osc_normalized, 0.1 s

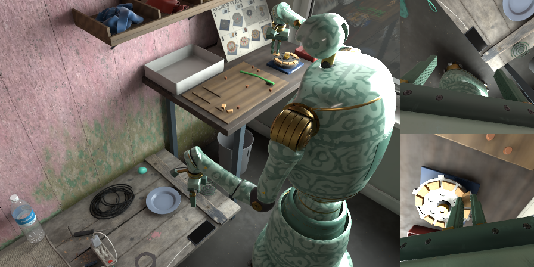R 528 -531 909, -1 1 -100, 93 38 0, 15. L 422 292 630, 0 0 -100, 47 -88 0, 110. Base. Camera -139 991 1746, 46 -60 -66, -80 -61 0

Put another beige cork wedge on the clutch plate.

[-0.002, -0.038, -0.044, -0.014, -0.001, -0.011, 0.86, 0.000, 0.000, 0.000, 0.000, 0.000, 0.000, -1.00, 0.000, 0.000, 0.000]
